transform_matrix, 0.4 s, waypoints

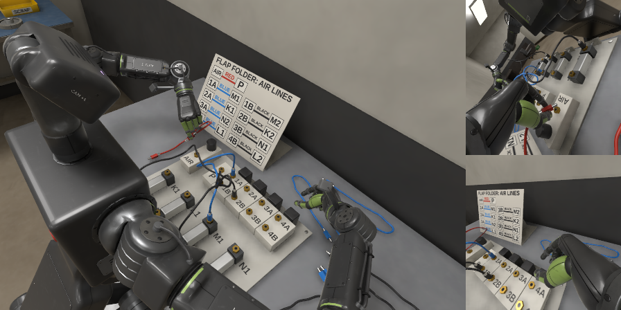R 478 -246 159, -16 66 -73, 97 24 0, 14, tips 15 27 124, 15 67 125, 6 44 74, -10 40 66, -22 39 60. L 406 198 118, 5 -31 -95, 52 82 -24, 2, tips 18 -34 124, 17 -57 125, 7 -45 63, -10 -43 56, -22 -42 51. Base. Camera -21 -477 826, 48 51 -71, 76 -64 6
right matrix: -0.174 0.971 -0.164 0.478 0.709 0.240 0.663 -0.246 0.683 -0.001 -0.731 0.159; gripper: 0.014; thumb: 0.015 0.027 0.124; index: 0.015 0.067 0.125; middle: 0.006 0.044 0.074; ring: -0.010 0.040 0.066; little: -0.022 0.039 0.060
left matrix: -0.850 0.524 0.051 0.406 0.485 0.817 -0.311 0.198 -0.205 -0.240 -0.949 0.118; gripper: 0.002; thumb: 0.018 -0.034 0.124; index: 0.017 -0.057 0.125; middle: 0.007 -0.045 0.063; ring: -0.010 -0.043 0.056; little: -0.022 -0.042 0.051
base: 0.000 0.000 0.000

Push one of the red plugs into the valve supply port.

right matrix: -0.175 0.971 -0.164 0.478 0.709 0.240 0.664 -0.246 0.684 0.000 -0.730 0.159; thumb: 0.015 0.026 0.124; index: 0.015 0.066 0.125; little: -0.021 0.039 0.060
left matrix: -0.531 0.843 0.084 0.422 0.720 0.502 -0.479 0.153 -0.446 -0.194 -0.874 0.119; gripper: 0.000; thumb: 0.018 -0.050 0.119; index: 0.019 -0.043 0.120; little: -0.021 -0.042 0.051
